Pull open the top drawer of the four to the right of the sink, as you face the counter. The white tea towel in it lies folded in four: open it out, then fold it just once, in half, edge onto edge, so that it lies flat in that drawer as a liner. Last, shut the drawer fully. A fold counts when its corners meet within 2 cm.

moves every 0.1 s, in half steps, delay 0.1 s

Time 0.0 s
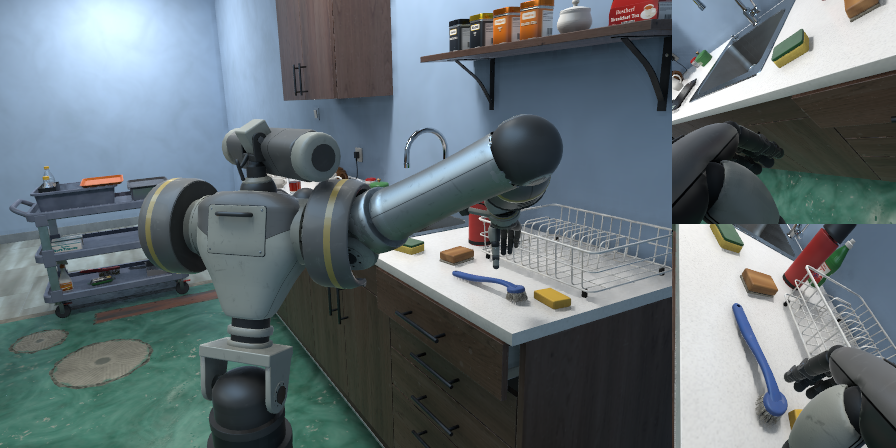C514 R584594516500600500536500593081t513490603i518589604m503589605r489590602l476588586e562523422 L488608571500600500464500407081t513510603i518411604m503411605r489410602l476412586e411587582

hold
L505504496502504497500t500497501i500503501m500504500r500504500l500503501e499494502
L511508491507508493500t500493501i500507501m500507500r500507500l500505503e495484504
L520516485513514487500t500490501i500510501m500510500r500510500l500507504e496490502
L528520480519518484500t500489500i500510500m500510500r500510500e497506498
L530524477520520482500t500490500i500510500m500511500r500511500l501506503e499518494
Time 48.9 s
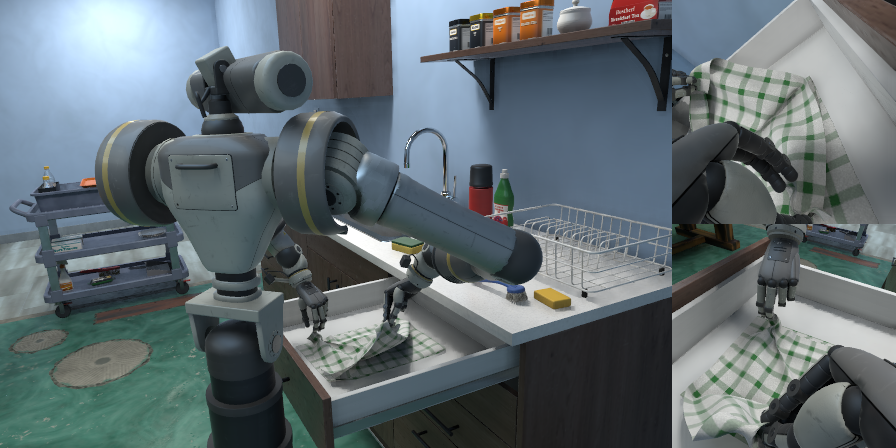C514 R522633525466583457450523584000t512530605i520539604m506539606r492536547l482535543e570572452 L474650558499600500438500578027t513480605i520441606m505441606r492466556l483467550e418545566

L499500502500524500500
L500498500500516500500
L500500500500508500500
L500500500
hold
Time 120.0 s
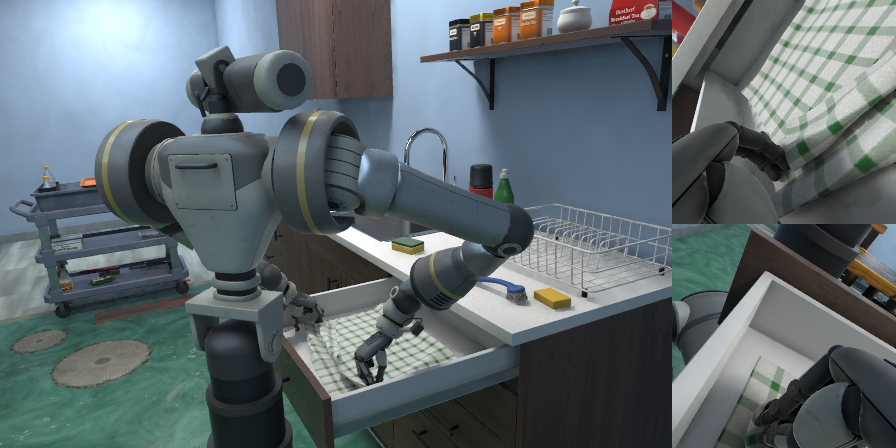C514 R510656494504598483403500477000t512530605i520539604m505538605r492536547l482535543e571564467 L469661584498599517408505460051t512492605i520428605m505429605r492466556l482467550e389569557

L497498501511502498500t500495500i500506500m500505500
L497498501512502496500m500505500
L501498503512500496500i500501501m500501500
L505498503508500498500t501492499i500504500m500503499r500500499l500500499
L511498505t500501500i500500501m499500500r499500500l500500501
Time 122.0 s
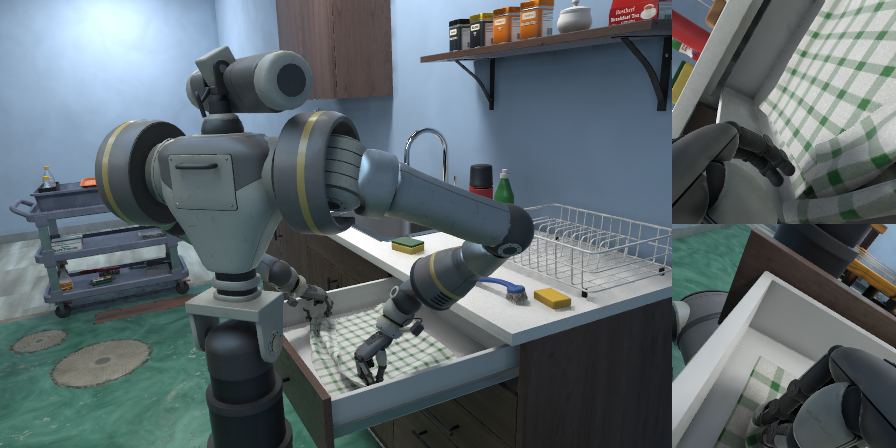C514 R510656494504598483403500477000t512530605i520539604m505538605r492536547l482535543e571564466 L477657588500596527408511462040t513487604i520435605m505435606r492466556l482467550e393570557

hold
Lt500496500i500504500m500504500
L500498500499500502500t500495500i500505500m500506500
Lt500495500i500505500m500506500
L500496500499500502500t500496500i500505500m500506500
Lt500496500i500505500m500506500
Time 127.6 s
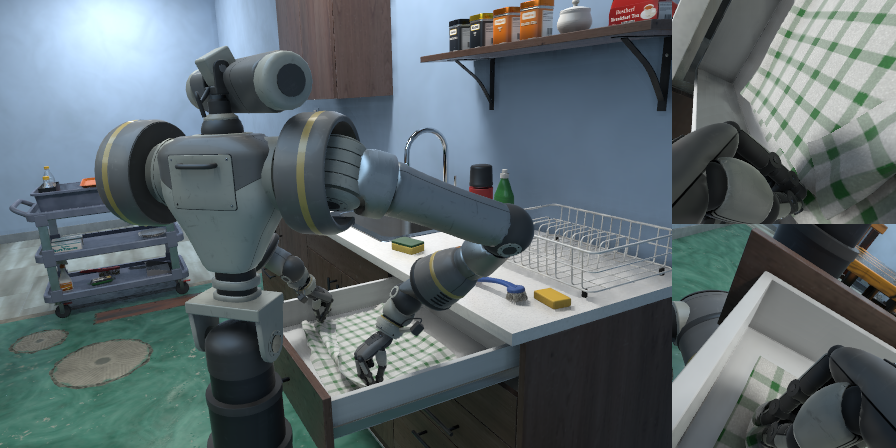C514 R510656494504598483403500477000t512530605i520539604m505538605r492536547l482535543e571564466 L478660589485597520409495458000t513463604i520458605m505459605r492466553l482467549e404566560

L498504499t502482494i496510496m499511496r500500498l501500498
Lr500500498
Li497511495r500500498l500500498
Lr500500498l500500498
L500498500t501484494m498506496
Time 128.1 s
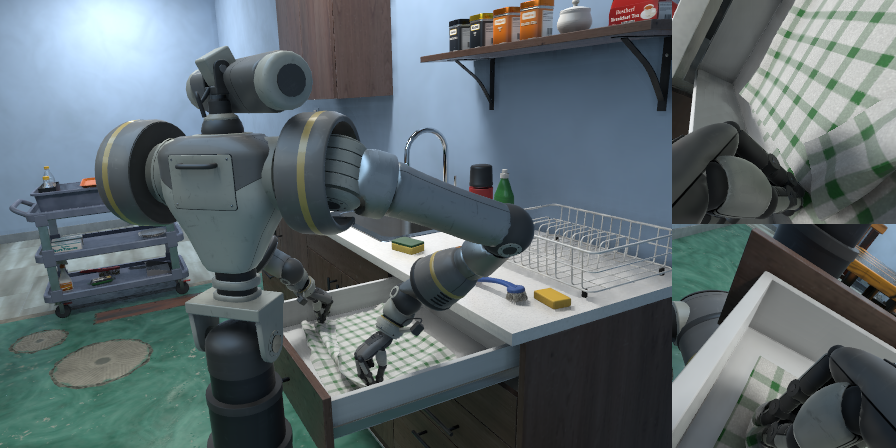C514 R510656494504598483403500477000t512530605i520539604m505538605r492536547l482535543e571564466 L478660589486597520409496458000t514462605i518457606m506463605r492466550l482467546e403566560

L500488500t500493497i501506498m499500498r500500501l500500501
L500476500t499511500i502490500m501485500r500500503l500500502e498478511
L498472499t499521500i502480500m500477501l500500503
L494474498501500498500i500480500m501476502l500500501
L486482493501502496500t499517500i500486499m499484500r500500502l500500501
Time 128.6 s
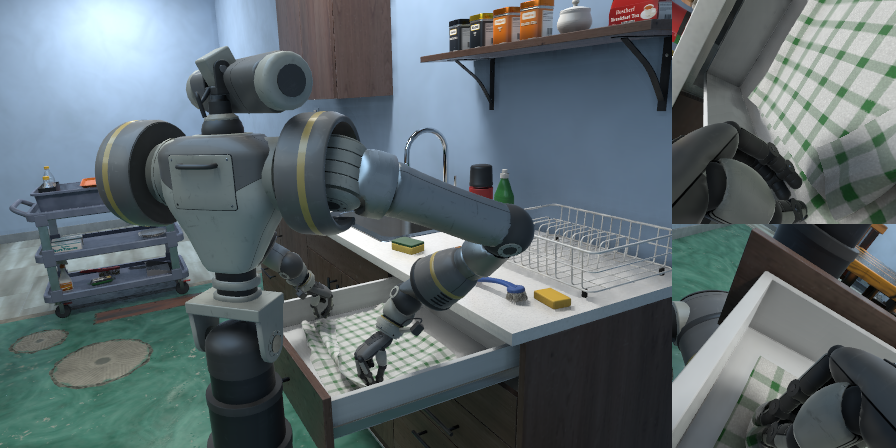C514 R510656494504598483403500477000t512530605i520539604m505538605r492536547l482535543e571564466 L477655588487597521409496458024t513478605i521440606m506442606r492466552l482467548e401562562

L479490488501502491500l500500501
L475498487502502489500r500500502
L473500486502502489500r500500502l500500501
L476500486502504489500l500500501
L476504486502504489500
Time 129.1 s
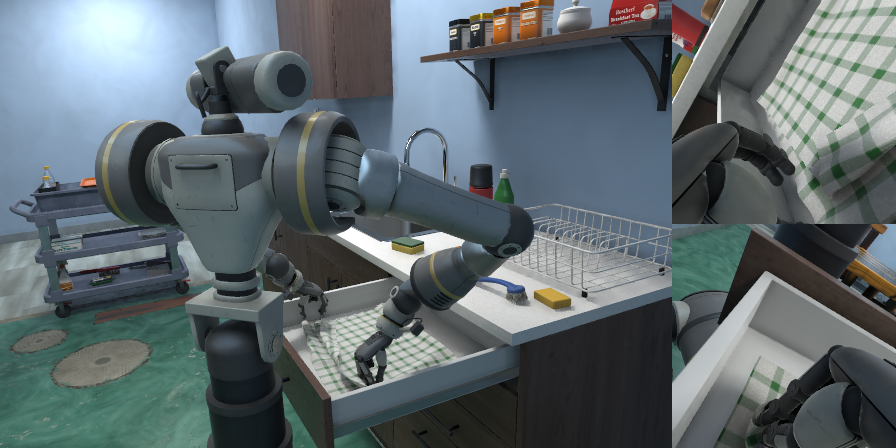C514 R510656494504598483403500477000t512530605i520539604m505538605r492536547l482535543e571564466 L471653585496597523408506461039t512486605i520434605m505434605r492466555l482467549e389565559

L476508489501502491500
L481512489500502493500
L490518493
L496520499501500498500l501501501
L500514500
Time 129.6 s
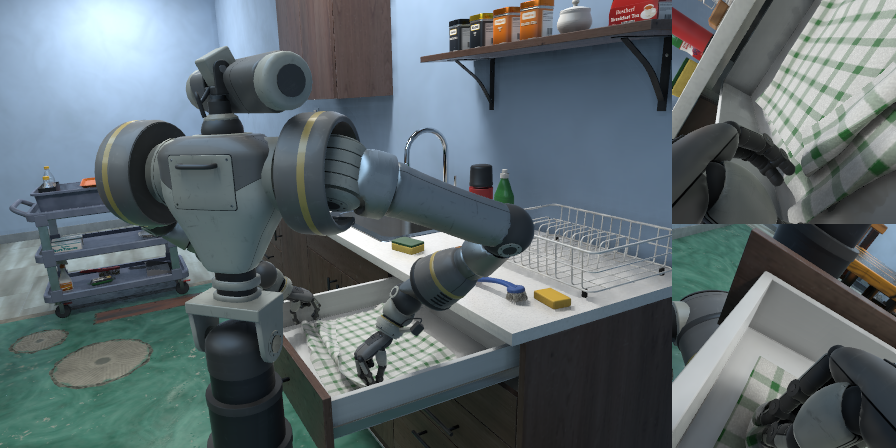C514 R510656494504598483403500477000t512530605i520539604m505538605r492536547l482535543e571564466 L468657583502597524408511462039t512486605i520434605m505434605r492466556l482467550e383570555

hold
hold
L499506502
L501514503
L503514502
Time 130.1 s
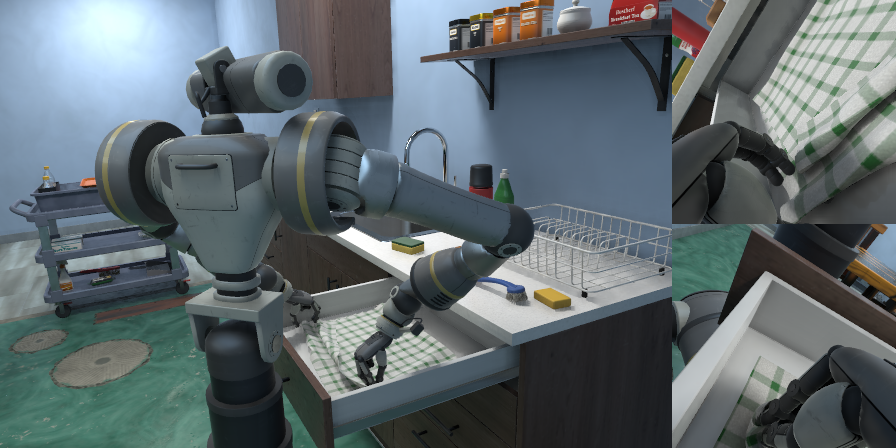C514 R510656494504598483403500477000t512530605i520539604m505538605r492536547l482535543e571564466 L467659583502597524408511462039t512486605i520434605m505434605r492466556l482468550e384571554

L506510502
L509506504
L511502505
L511498505
L509496504
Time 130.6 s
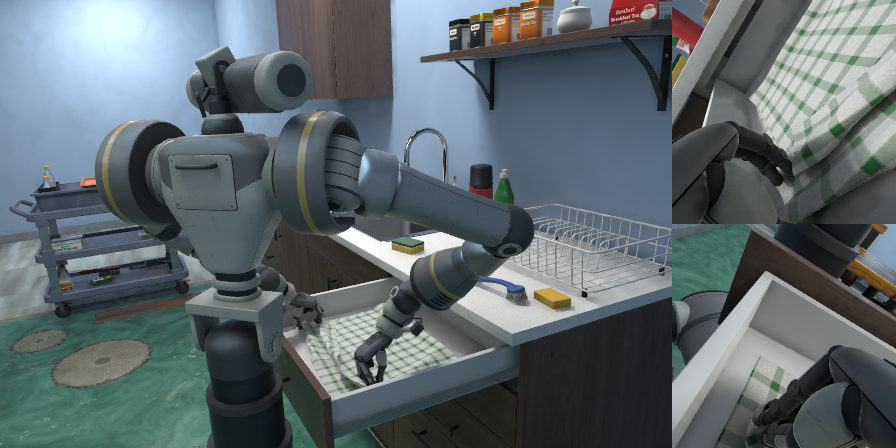C514 R510656494504598483403500477000t512530605i520539604m505538605r492536547l482535543e571564466 L470661584502597524408511462039t512486605i520434605m505434605r492466556l482468550e386572554

L509494504
L509492504
L509494504
L509494504
L509494504
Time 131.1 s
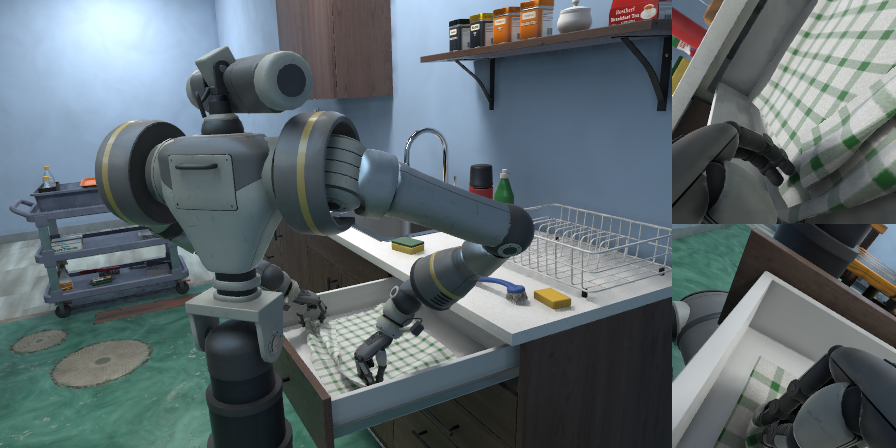C514 R510656494504598483403500477000t512530605i520539604m505538605r492536547l482535543e571564466 L472659585502597524408511462040t512486605i520434605m505434605r492466556l482468550e389571556

L511494505
L511494505e514490507
L509494504
L509496504
L509496504
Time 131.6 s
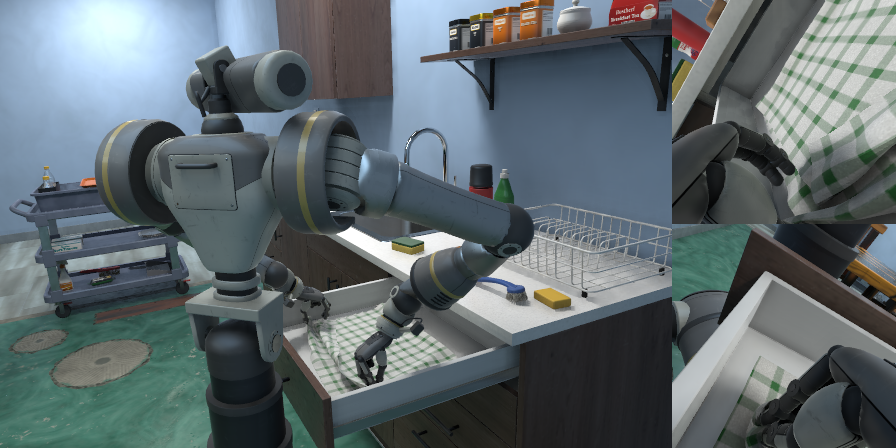C514 R510656494504598483403500477000t512530605i520539604m505538605r492536547l482535543e571564466 L475658586502597524408511462040t512486605i520434605m505434605r492466556l482468550e392569557

hold
L502500501
hold
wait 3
L500500500499500502500t500496500i500503500m500504500
Lt500494500i500505500m500505500
